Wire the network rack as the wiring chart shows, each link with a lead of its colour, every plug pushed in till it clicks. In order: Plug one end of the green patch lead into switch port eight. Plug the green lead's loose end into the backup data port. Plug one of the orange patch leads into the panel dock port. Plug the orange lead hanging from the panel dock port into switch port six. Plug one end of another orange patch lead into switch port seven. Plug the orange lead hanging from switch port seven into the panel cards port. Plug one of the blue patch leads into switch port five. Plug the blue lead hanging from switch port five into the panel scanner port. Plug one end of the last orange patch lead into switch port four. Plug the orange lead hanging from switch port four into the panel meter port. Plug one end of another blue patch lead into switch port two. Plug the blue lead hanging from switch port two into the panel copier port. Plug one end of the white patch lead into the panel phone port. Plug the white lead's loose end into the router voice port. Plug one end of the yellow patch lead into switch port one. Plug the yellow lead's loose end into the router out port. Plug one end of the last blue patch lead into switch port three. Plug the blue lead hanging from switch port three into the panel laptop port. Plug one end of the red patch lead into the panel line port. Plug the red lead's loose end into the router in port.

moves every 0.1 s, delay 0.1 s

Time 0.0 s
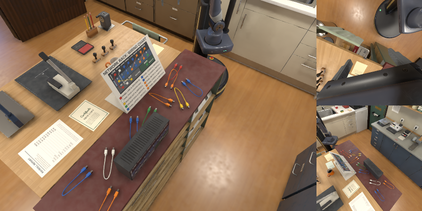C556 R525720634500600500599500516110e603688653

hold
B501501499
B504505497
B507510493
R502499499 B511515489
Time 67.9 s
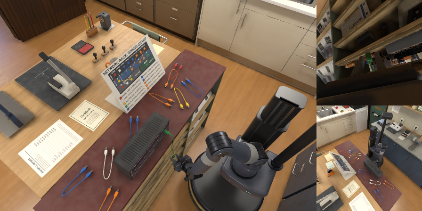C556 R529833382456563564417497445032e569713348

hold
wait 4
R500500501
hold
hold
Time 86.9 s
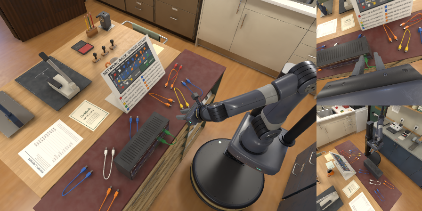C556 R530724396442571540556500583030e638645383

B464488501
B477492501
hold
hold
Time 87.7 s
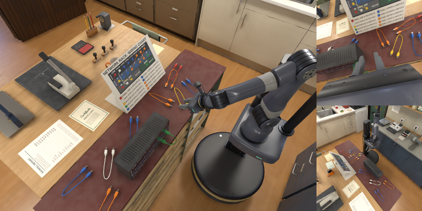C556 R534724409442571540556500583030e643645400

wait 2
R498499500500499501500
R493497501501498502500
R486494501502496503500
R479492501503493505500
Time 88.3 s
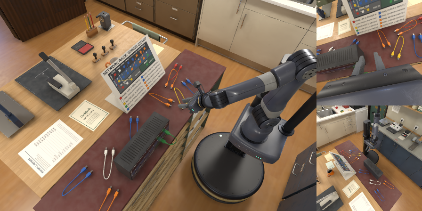C556 R532723409439569539554500584030e642645400

R474490502503491507500
R470487502504489508500
R466484501506487509500
R463483500507485510500
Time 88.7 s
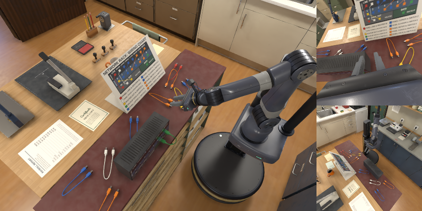C556 R520718410427560533542500591030e638646399

R462482498508483511500
R462482497509481510500
R463482495510478510500
R466485493511476510500
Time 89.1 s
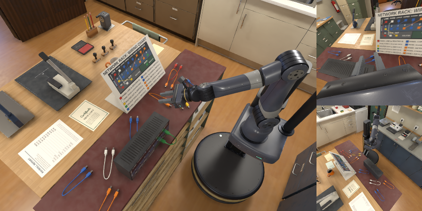C556 R503711409413545518517493598030e631646400

R470488492511475509500
R476491491511474508500
R481496491512472507500
R488502491512472505500
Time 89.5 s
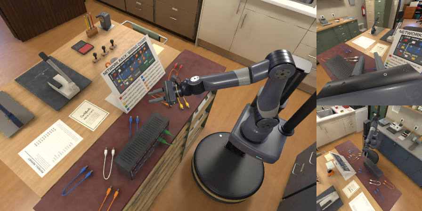C556 R491707405406533490481476595030e622648402

R496508494511472503500
R502513500511472501500
R505518512510474499500
R509521527509477497500
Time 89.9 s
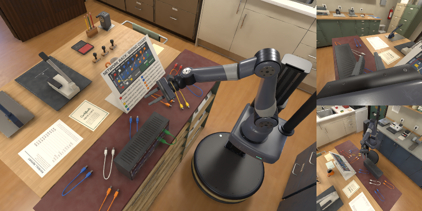C556 R490711404416535458446460574030e612651408

R513525543508479494500
R519529556507482490500
R527533565507485487500
R534533567506488485500
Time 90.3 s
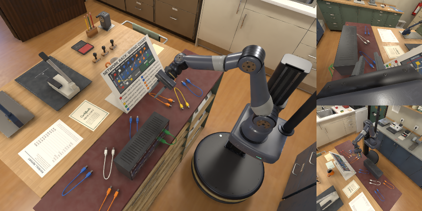C556 R496723424436549441423460550030e603658421

R541532566505490484500
R543528561504492484500
R545525556503494483500
R544521550502495484500
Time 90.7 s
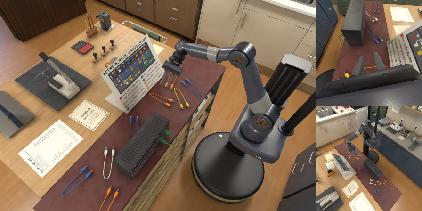C556 R514736453458566437410477536030e599666437

R541517541501496486500
R536513534501498488500
R529509526500499490500
R520506517500499493500
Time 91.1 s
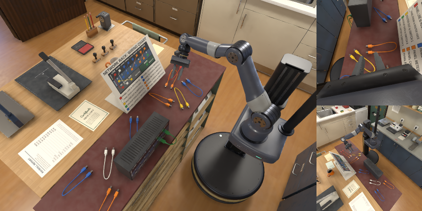C556 R530743470475573437405495532030e599673448

R511503508500499496500
R505500502
R501500499
hold
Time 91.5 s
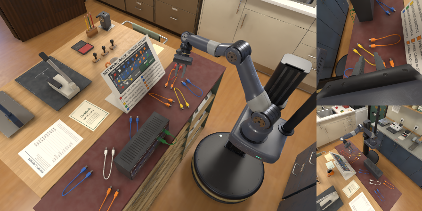C556 R535745474479574436405500531030e600675451

hold
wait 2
R501499498
R501498497
hold
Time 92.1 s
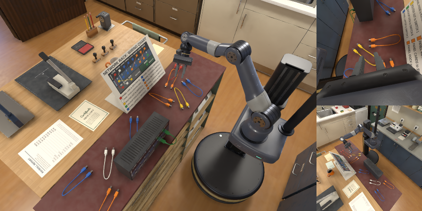C556 R535745474479574436405500531030e600675451

hold
hold
R498502501
R495505504
R490510507
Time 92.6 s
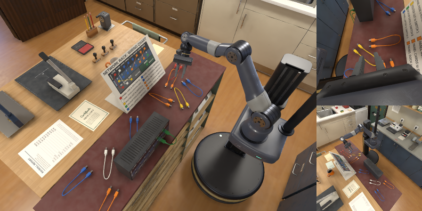C556 R534745474479574436405500531030e600675451

R485513510501500500503
R481516512
R480519514500501500496
R480520514
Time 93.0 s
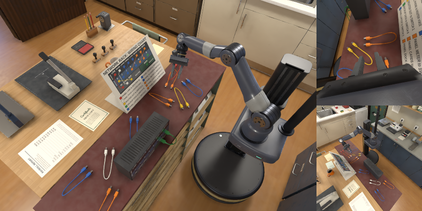C556 R528750478480575437405500531033e595683455

R481520512
R483519510
R487518508
R491518506
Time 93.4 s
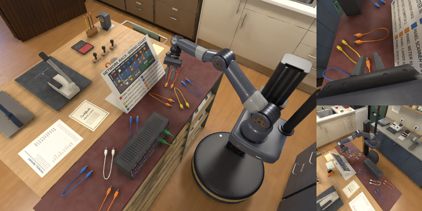C556 R520759484479574436405500531028e588697461

R495516504
R497511502
R498507501
hold
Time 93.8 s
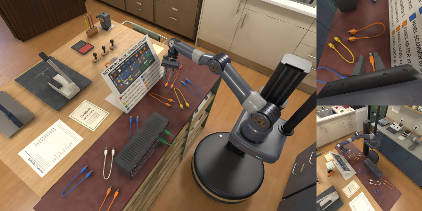C556 R517766486479574436405500531028e586705463

R500501499
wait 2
R501500499
R501502499
R501504499
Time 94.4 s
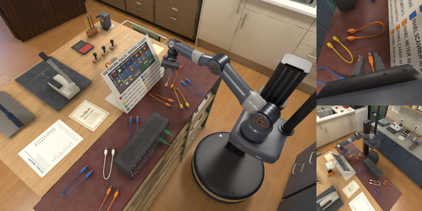C556 R517767487479574436405500531028e585706463

R501505498
R501505498
R501505499
R501505499
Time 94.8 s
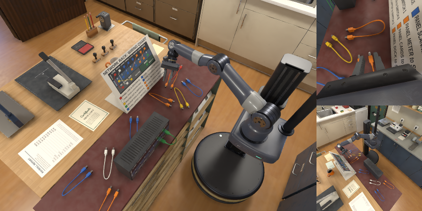C556 R517769486479574436405500532028e585706463

R500505499
R500505499
R500505500
R501504500
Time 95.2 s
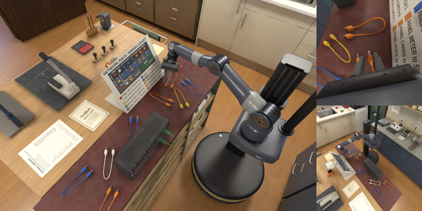C556 R517772486479574436405500531028e585707463

R501505499
R501505498
R500505498
R500504499
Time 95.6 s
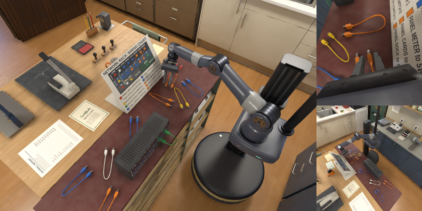C556 R517774486479574436405500532028e585708464

R500504499
R500504499
R500503498
hold
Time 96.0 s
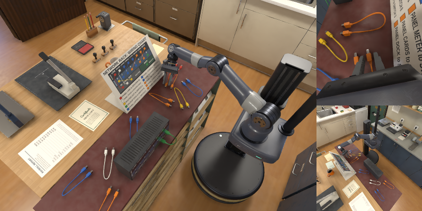C556 R517776486479574436405500532028e585710464

R500500499
hold
hold
hold
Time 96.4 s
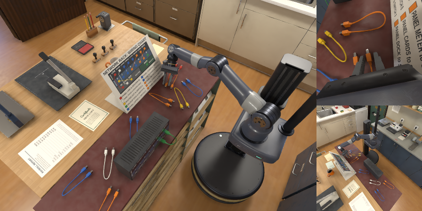C556 R517777486479574436405500531028e584710464

R501499499501501500472
hold
R500499499500500500500
hold
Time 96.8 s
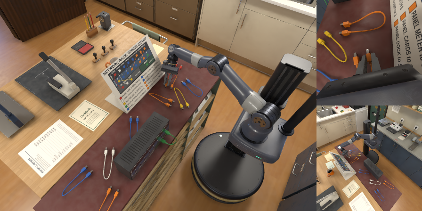C556 R517777486479575437405500532014e585709464

hold
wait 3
R501498499
R502495500
R503491501
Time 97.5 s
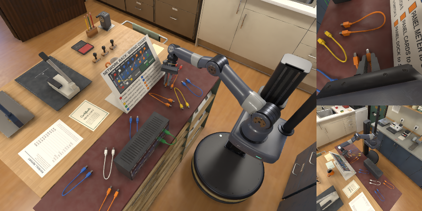C556 R517777486479575437405500532013e585709464

R504488501
R504483502
R504480503
R505479504
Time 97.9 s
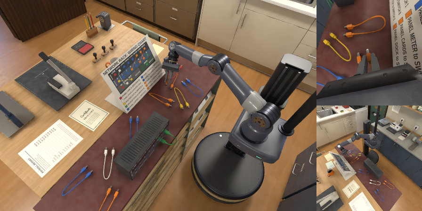C556 R518771487479575437405500532013e586707464

R506479504500501500500
R506479505500502500500
R506480506500503500500
R507481506500505500500
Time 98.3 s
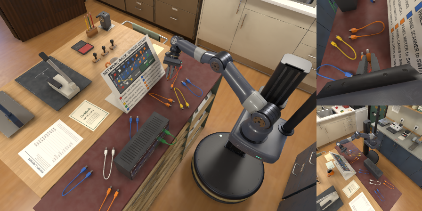C556 R520762490477575437406500534013e588703464

R508482506500506500500
R509481507500507500500
R509481508500508500500
R508481508500509500500
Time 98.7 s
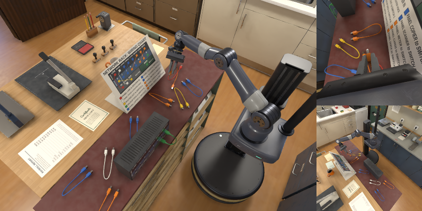C556 R524754493472574440410500543013e592697464

R508481508501509500500
R508483508501508500500
R508483508500508500500
R508482508500508500500
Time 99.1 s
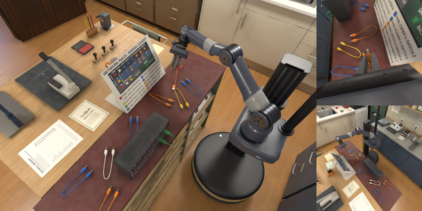C556 R527747497464575444416500554013e597690463

R508481507500508500500
R509481506500508500500
R510481506500508500500
R508485505500507500500
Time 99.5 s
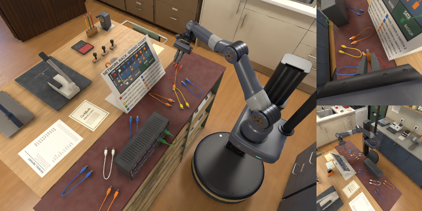C556 R531739501457575449423500564013e602684462

R505489504500505500500
R503492503500504500500
R502494502
R501496500
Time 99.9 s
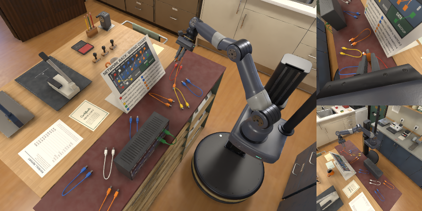C556 R533735503454575452428500570013e605681461

hold
hold
hold
hold
R501498499501501500500
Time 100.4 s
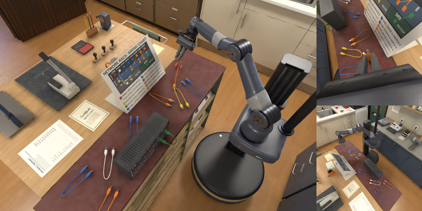C556 R533734503454575452428500570013e605680461

R501496499501502500500
R502493498500503500500
R502490498500503500500
R502487498500505500500
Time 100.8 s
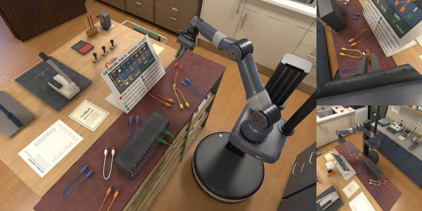C556 R533733503453575454430500572013e606679460

R502486498500506500500
R502484498500506500500
R503484498500506500500
R503483498500506500500
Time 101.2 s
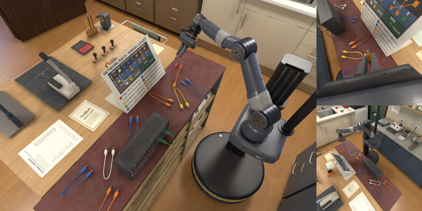C556 R534727503449575457436500577013e608675457

R504484498500506500500
R503484499500507500500
R503484499501507500500
R503484500501506500500
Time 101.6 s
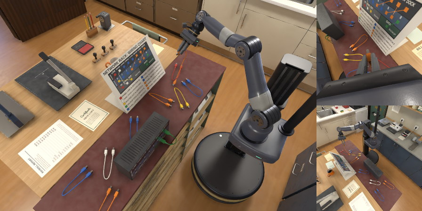C556 R535721503445575462444500583013e611670453

R503484500500506500500
R502484500500506501500
R503484498500507501500
R504484497500507500500
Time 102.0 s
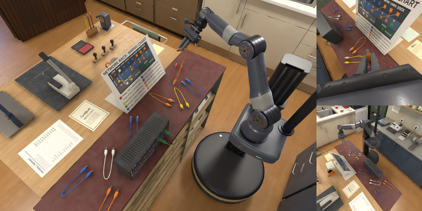C556 R536714503441575468452500588013e614666450

R504483496500507500500
R504483495500507500500
R505482494500507500500
R504483493500507500500
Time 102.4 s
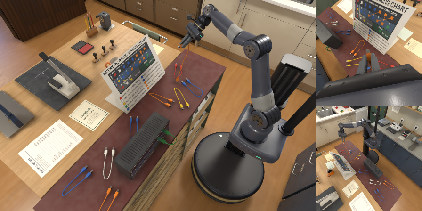C556 R537707502438574474462500592013e617662445

R504483493500507500500
R504483493500507500500
R504483494500507500500
R503483494500507500500
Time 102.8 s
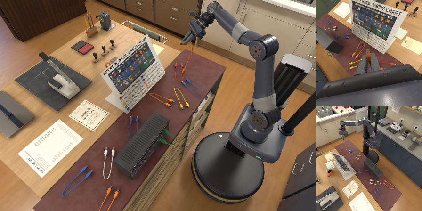C556 R539700500436574481472500596013e621657438

R503484493500507499500
R504484493501507500500
R505484493501507500500
R504486494500506500500
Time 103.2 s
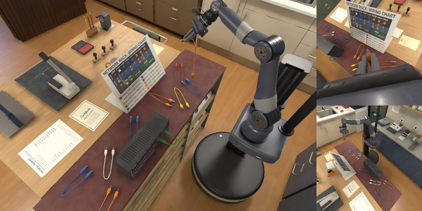C556 R541693497434574488482500598013e624654432

R502488496500505500500
R502492497500503500500
R502494498500502500500
R501497499
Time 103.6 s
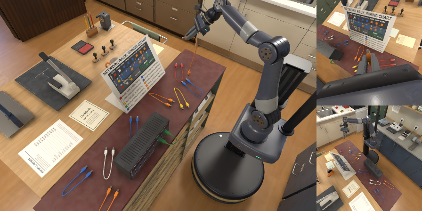C556 R542688496433574493489500599013e626652428

hold
hold
hold
hold
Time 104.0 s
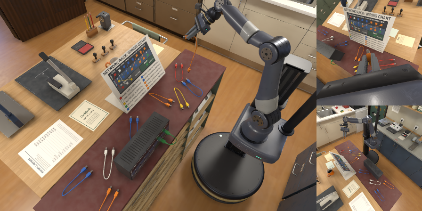C556 R542687496433574494490500600013e626652428

hold
hold
hold
hold
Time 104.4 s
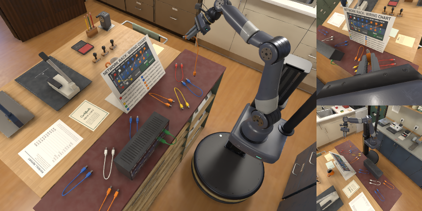C556 R542687496433574494490500600013e626652428

hold
hold
hold
hold
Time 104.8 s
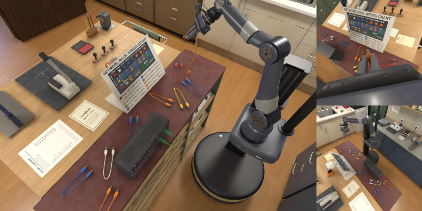C556 R542687496433574494490500600013e626652428

hold
hold
hold
hold
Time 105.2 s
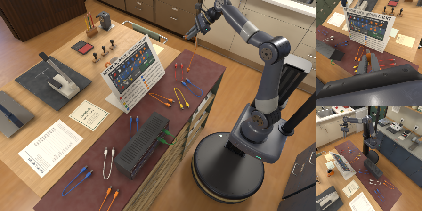C556 R542687496433574494490500600013e626652428

hold
hold
hold
hold
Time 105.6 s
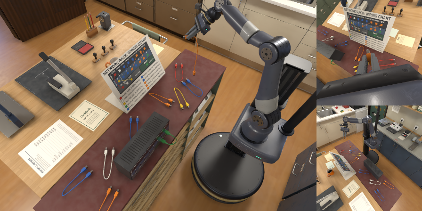C556 R542687496433574494490500600013e626652428

hold
hold
hold
hold
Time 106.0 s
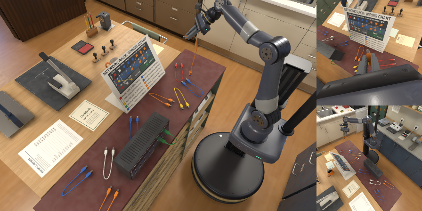C556 R542687496433574494490500600013e626652428

hold
hold
hold
hold
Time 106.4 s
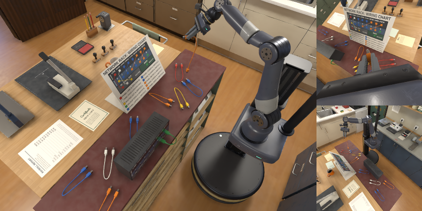C556 R542687496433574494490500600013e626652428

hold
hold
hold
hold
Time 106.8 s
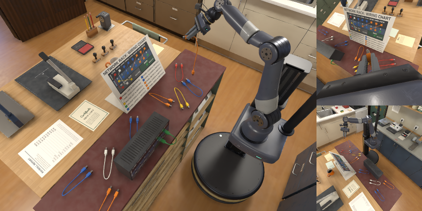C556 R542687496433574494490500600013e626652428

hold
hold
hold
hold
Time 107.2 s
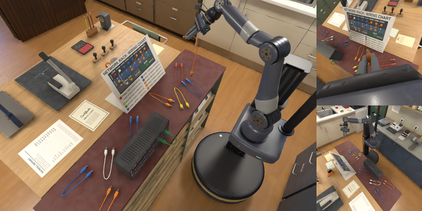C556 R542687496433574494490500600013e626652428

hold
hold
hold
hold
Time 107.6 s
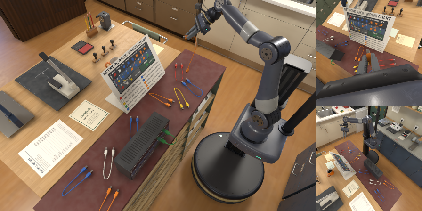C556 R542687496433574494490500600013e626652428

hold
hold
hold
hold
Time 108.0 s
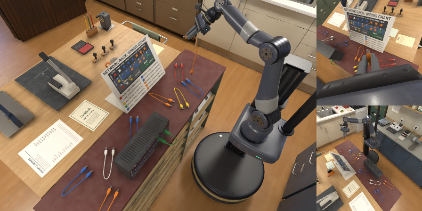C556 R542687496433574494490500600013e626652428

hold
hold
B506502500
B518506500
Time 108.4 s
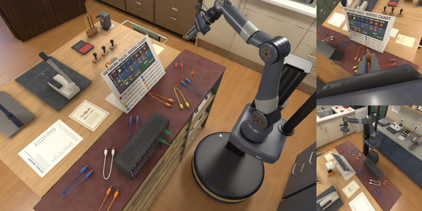C556 R542687496433574494490500600013e626652428

B532511500
B543515501
B548517501
B547516501
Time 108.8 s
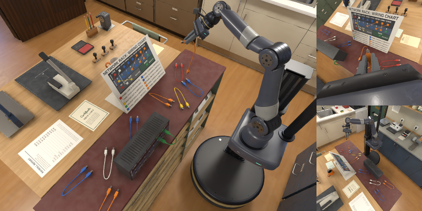C556 R539687483433574494490500600013e623652415

B538513500
B526509500
hold
hold
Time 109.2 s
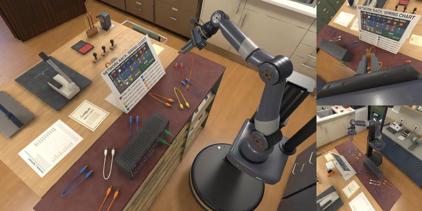C556 R534687465434574494490499600013e618652399

hold
hold
hold
hold
